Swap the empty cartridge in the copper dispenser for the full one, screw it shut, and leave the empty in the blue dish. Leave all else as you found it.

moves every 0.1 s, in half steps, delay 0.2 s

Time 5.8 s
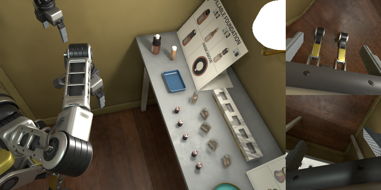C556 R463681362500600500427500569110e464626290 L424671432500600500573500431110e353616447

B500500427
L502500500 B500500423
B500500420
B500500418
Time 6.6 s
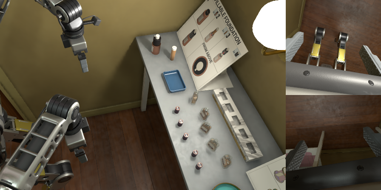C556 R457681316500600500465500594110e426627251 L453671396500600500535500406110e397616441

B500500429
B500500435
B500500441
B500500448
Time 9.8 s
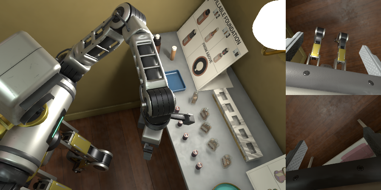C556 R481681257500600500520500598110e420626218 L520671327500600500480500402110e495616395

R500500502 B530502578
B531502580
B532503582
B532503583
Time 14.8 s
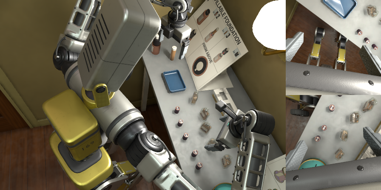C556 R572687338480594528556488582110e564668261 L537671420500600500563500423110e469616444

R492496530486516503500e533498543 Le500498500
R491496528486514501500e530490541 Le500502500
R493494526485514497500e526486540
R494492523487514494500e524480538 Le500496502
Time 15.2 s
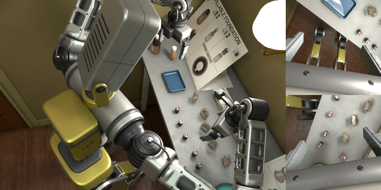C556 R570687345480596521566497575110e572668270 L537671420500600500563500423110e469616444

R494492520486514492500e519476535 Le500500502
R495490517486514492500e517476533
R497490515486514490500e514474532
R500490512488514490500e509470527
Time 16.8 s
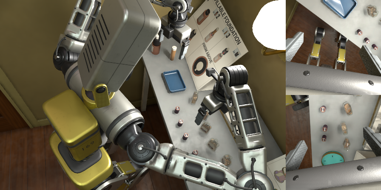C556 R570681352500600500583500556110e578653285 L537671420500600500563500423110e469616444

R500498500500500500500e486466490
R500500500e486470490
Re486472492
Re484470493
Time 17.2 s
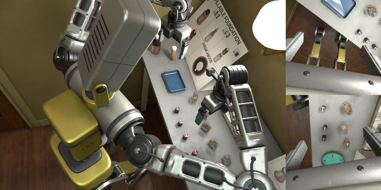C556 R570681352500600500583500556110e575646283 L537671420500600500563500423110e469616444

Re484470493
Re482468493
R495502507502498502475e485472499 L500500508500500500460
R490504520505494505500e495484507 L496502521500500500460
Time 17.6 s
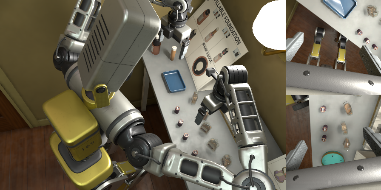C556 R570681352500600500583500556110e572640281 L537671420500600500563500423110e469616444

R475510541511490512500e510500520 L493500546500500500473
R458516569519484523500 L488500576
R439516593524478532500 L488500596
R420514615532476539500 L487502604e475520529
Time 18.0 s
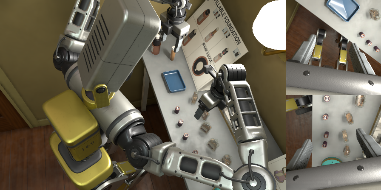C556 R564683361490599508579503562085e573638285 L536671430500600500563500423066e466618448

R410506623537478542500 L487512600e479520527
R405498622537482544500 L487528592e483526528
R405490620537488546500 L488548584e486532531
R407484622540492547500 L491564579e490536531
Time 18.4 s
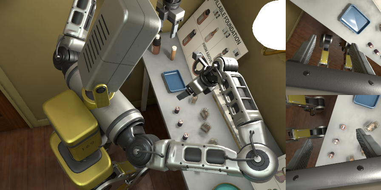C556 R547685386460588527566507575085e579640300 L533674451500600500563500423066e461623455

R411478621540498547500 L490574577e492538530
R413474619540506547500 L490576575e493540528
R423472617537512546500 L488574574
R436474614535518542500 L489568569e495552527
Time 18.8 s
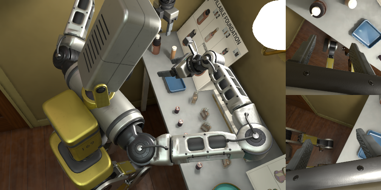C556 R528681412435560547562507578085e583648316 L531689468500600500563500423066e459631461

R450478611532526539500 L493556556e498546523
R461482605528532537500 L493540538
R474488599524536532500 L496520521
R484500595520540529500
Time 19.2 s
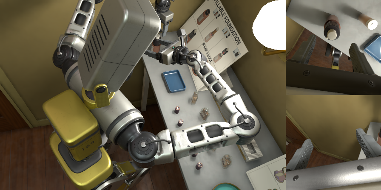C556 R517676436432527568572509568085e583660332 L529701480500600500563500423066e459640466

R491516589515544524500
R502532583510548519500e468490567
R508544574506552511500e461482571
R514558564501554506500e457486571
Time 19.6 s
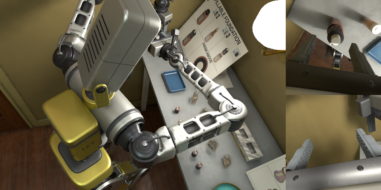C556 R515679455454508588588516545085e578662346 L529702481500600500563500423066e459641466

R520568553496554501500e449490573
R520582539491554498500
R520594529486556492500
R519602517481554487500
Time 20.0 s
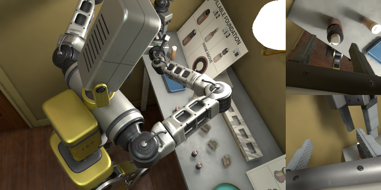C556 R519694466490509599598518508085e568661361 L529702481500600500563500423066e459641466

R519602504479550484500
R518592497479544484500
R511570492483534487500e455544531
R504546491488524490500e471542518
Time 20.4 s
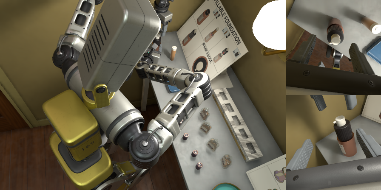C556 R523714468527522594595507471085e554668374 L529702481500600500563500423066e459641466

R503524493493514493500e485528507
R502510498e496510501
hold
hold
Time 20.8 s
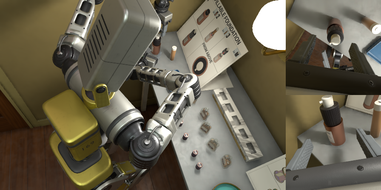C556 R523720467539526588591500459085e550674376 L529701481500600500563500423066e459640466

hold
R503506506 L500502498
R507512515500498500485e503522495 L501504496500500500491
R514522528e501544494 L501508494
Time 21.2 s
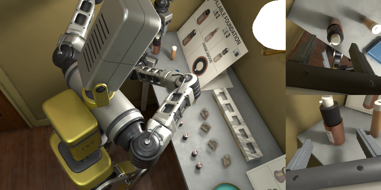C556 R524721467539526588591500459085e550674376 L529702481500600500563500423066e459640466

R520528539500498502500e493546497 L503510493
R521524547e484532503 L501508494
R519516547e481528506 L499506494
R516510542e482526503
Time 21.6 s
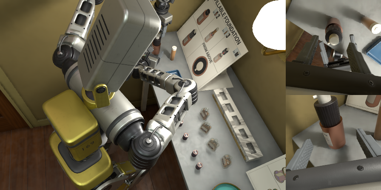C556 R527726475538526589592500461070e549683376 L530703479500600500563500423057e459641466

R512506532e484520503 L500502500
R508502521
R506498511
hold
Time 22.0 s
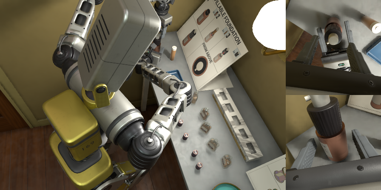C556 R531728482538526589592500461070e545687377 L529704479500600500563500423057e459641466

R500498502
R498500500500500500460
R500500500500500500460
R500500500500500500460
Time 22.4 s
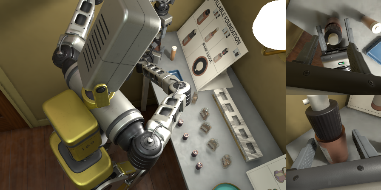C556 R531728483538526589592500461058e545686377 L529704479500600500563500423057e459641466

R500500500500500500490
R500500500500500500490
R500500500500500500490
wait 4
L500504500
L500512502500502500500
L500524502500508500500
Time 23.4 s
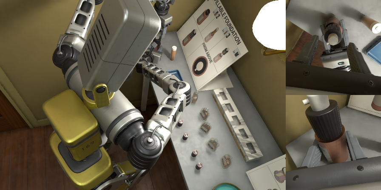C556 R531728483538526589592500461045e545686377 L529704479500600500563500423057e459641466

L500534500500514500500
L500536500500522500500
L500534500500526500500
L500530500500522500500
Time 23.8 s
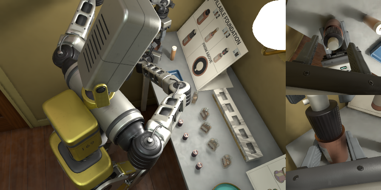C556 R531728483538526589592500461045e545686377 L530711479500600500555500417057e459644467

L498526500500516500500
L500518500
L500508500
hold
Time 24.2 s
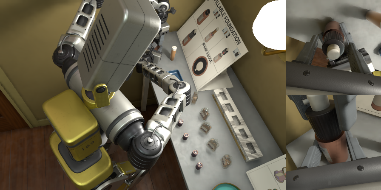C556 R531728483538526589592500461045e545686377 L529716479500600500545500410057e459647468

hold
L500502500500500500460
L500500500500500500460
L500500500500500500460
L500500500500500500490
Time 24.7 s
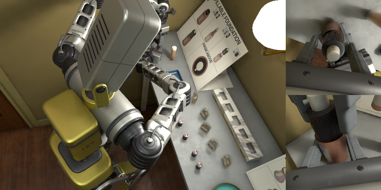C556 R531728483538526589592500461045e545686377 L529716479500600500545500410039e460647468

L500500500500476500490
L500498500500434500490
L500498500500402500500e505484493
L500498500500390500500
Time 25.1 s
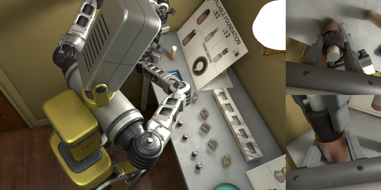C556 R531728483537526589592500461045e546686377 L529716479500600500556500417038e460647468

L502498500500390500500e502500500
L502498500500390500500
L500498500500390500500
L500498500500390500500e498502500
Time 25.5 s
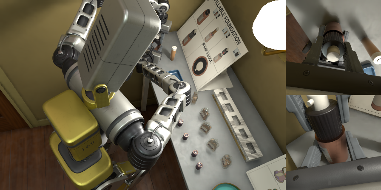C556 R531728483538526589592501461045e545687377 L529716479500600500598500481038e460645467

L500496500500390500500
L500498500500390500500
L502498500500390500500e500500500
L502498500500392500500
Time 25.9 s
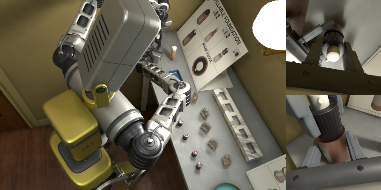C556 R531728483538526589592501461045e545687377 L529716479500600500581500558038e460645467

L500498500500392500500
L500498500500390500500e498500500
L500498500500390500500
L500498500500390500500
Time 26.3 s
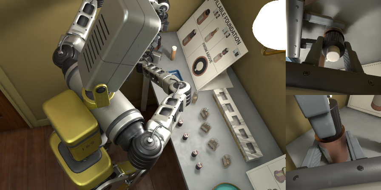C556 R531728483538526589592501461045e545686377 L529716479500600500514500599038e460645467

L500498500502390500500
L500498500500390500500e496506503
L500498500500390500500
L500498502500390500500
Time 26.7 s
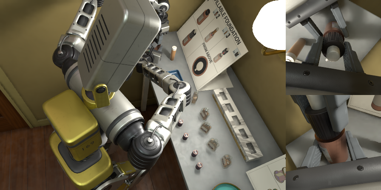C556 R531728483538526589592501461045e545687377 L529716479500600500438500579038e460645467

L502498500500390500500e498500500
L500498500500390500500
L500498500500392500500
L500498500500392500500e500500500
